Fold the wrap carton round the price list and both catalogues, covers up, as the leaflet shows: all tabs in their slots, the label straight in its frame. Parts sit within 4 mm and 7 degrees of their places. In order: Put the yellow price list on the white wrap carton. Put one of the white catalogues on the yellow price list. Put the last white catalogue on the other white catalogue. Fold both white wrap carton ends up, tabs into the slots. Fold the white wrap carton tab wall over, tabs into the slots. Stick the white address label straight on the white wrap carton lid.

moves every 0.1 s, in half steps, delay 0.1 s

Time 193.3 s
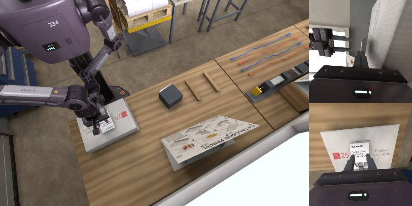C566 R433689305500600501411501455035e363596303 L426699320545500411500600500000e432678442

hold
hold
hold
L500500502
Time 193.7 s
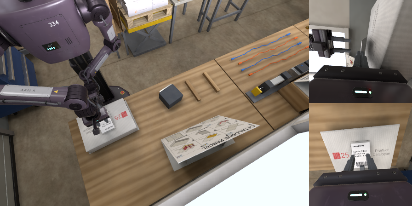C566 R433689305500600501411501454035e363596303 L425699320545500411500600500000e432678442

hold
hold
L500498502
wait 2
R500502502 L499500502
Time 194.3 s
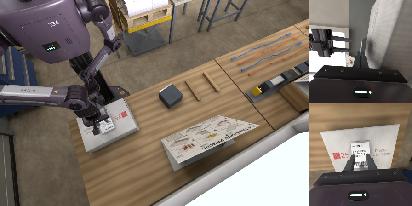C566 R433689305500600501411501455035e363596303 L426699320545500411500600500000e432678442

R500506500 L500502502
R500512498 L500502500
R501514496 L500502500
R501516496 L500504500
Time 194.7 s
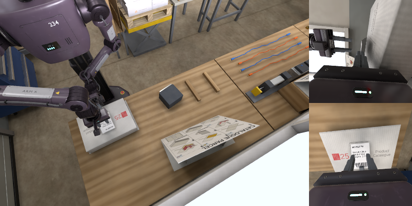C566 R433691305500600501411500455035e364597303 L426700320545500411500600500000e432678442

R500516498 L500504502
R500516498 L500504502
R501516498 L499504502
R501516498 L498504500
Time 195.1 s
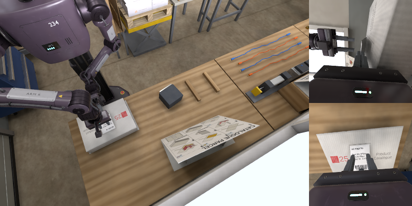C566 R433695304500600501411501454035e364599304 L426701320545500411500600500000e432678442

R501514498 L498504500
R501514498 L499504502
R501514498
R500512498 L500502502
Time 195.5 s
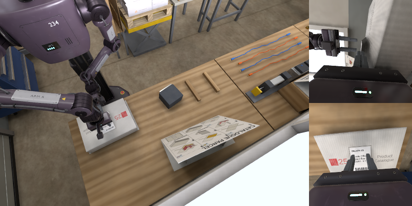C566 R434698303500600501411501455035e366601304 L426702320545500411500600500000e431678442

R500508498 L500502502
hold
L499500502
hold
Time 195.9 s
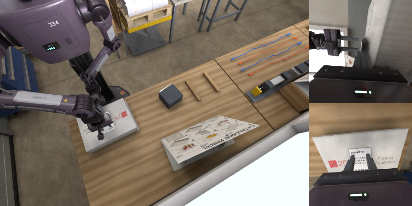C566 R434700302500600501411501454035e366602304 L426703320545500411500600500000e431678442

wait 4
R500498502
hold
hold
hold
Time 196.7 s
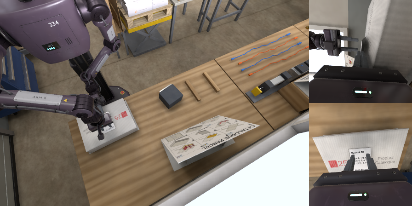C566 R435700302500600501411501455035e366602304 L426703320545500411500600500000e431678442

R499504502
R499510502
R499518502
R499520504
R499518504 L496500501
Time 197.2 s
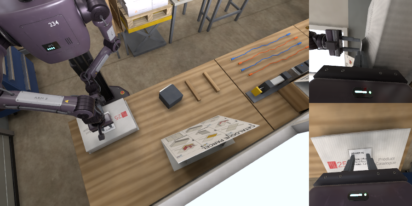C566 R435702302500600501411500455035e367604304 L426703320545500411500600500000e431678442

R499512502
R499504502 L499498502
hold
hold
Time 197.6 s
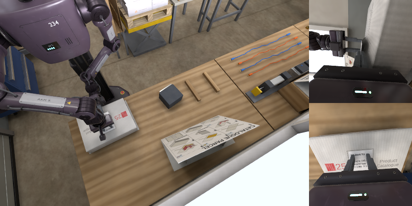C566 R434705302500600501411501455035e367606305 L426703320545500411500600500000e431678442

hold
R498500500
R498502500
R499504502
R499504502
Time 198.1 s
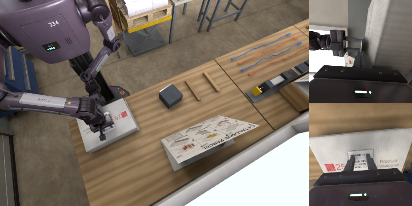C566 R434706302500600501411501455035e367606305 L426703320545500411500600500000e431678442

R499504502
R499504502e507496502
R499504502
R499502502
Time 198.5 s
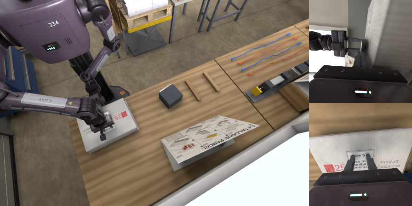C566 R434707303500600501411500454035e368606305 L426703320545500411500600500000e431678442

R498502500
R498504500
R499504502
R499506502
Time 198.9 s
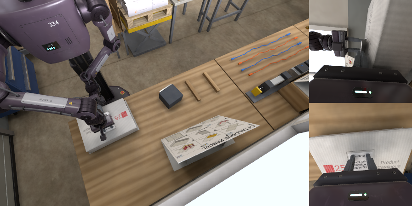C566 R434708302500600501411500455035e368606305 L426703320545500411500600500000e431678442

R499508502
R497510503
R499498502500500500500
hold
hold
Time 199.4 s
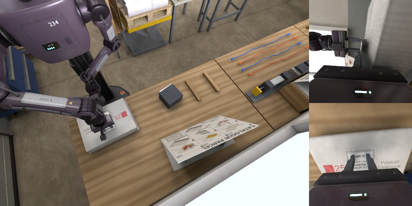C566 R434708303500600500411500455035e368606305 L426703320545500411500600500000e431678441

hold
L499500502
hold
R499500502
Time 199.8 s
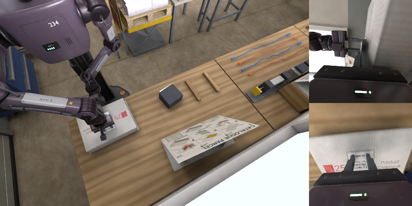C566 R435708303500600501411500455035e368606305 L426703320545500411500600500000e431678442

R499502502
R499506502
hold
hold
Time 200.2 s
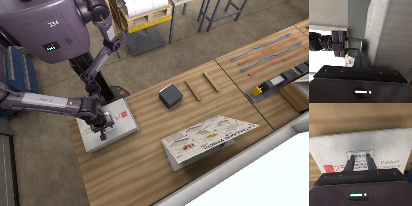C566 R435708303500600501411500455035e368606305 L426703320545500411500600500000e431678441

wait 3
L500498502500500500514
L500498502500500500508
hold
hold
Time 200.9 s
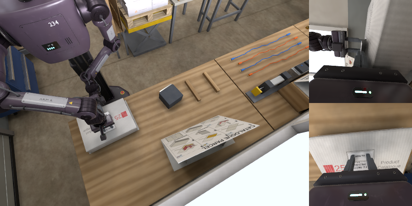C566 R435708303500600500411500455035e368606305 L426703320545500411500600500000e431678441

hold
hold
hold
hold
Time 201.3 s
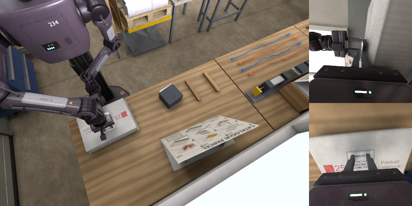C566 R435708303500600500411500455035e368606305 L426703320545500411500600500007e431678442

L496498507
L491498515500500500503
L489498523
L486496528
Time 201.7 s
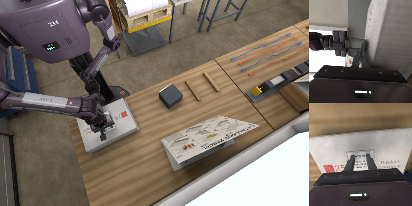C566 R435708303500600500411500455035e368606305 L425703322545500411500600500007e431678442

L487496532
L489494531
L494494532
L495492532500500500503
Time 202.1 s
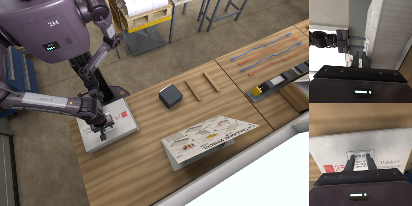C566 R435708303500600500411500455035e368606305 L422702329545500411500600500009e431676448

L495492532
L495492532
L496494526
L498494517
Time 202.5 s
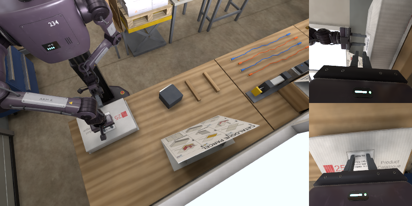C566 R435708303500600500411500455035e368606305 L421700336545500411500600500012e433674452

L498496509
hold
hold
hold
hold
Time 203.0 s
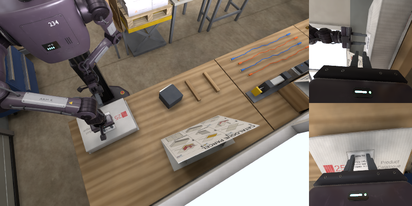C566 R435708303500600500411500455035e368606305 L421700337545500411500600500012e433673454

R499500502
R497494503
R496490507
R493486512
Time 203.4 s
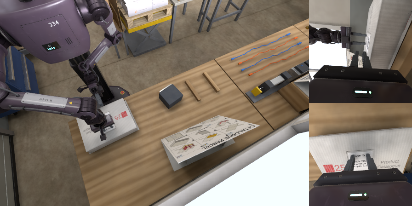C566 R434707303500600501411500455035e368606305 L421700337545500411500600500012e433674454

R489490521
R484496529
R481502531
R483506531
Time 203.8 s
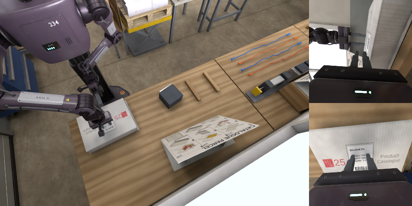C566 R432706308500600501411500455035e366605304 L421700337545500411500600500012e433673454

R488510526
R493510514
hold
R497500503
